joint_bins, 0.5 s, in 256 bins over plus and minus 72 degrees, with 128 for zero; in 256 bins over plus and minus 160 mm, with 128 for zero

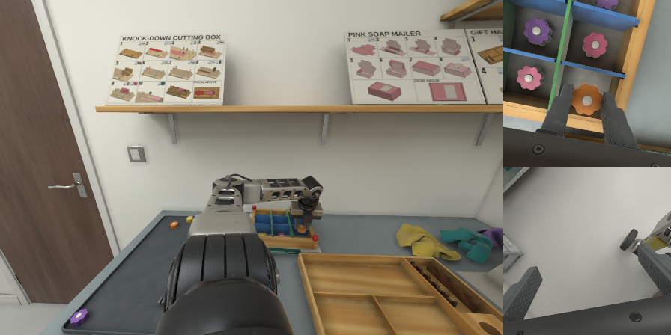R joints 145 53 -123 120 -51 116 -169, 272 -289 341, -32 -34 -88, -73 68 0, 110. L joints -5 81 1 82 -114 79 70, 360 629 94, 6 27 -96, 97 -24 0, 32. Torso joints 479. Base. Head 80 18. Camera 56 92 536, 17 94 -31, 98 -17 0

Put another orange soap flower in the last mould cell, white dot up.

128 128 128 128 128 128 128 255 134 121 119 124 121 123 127 66 128 128 128 128 128 128
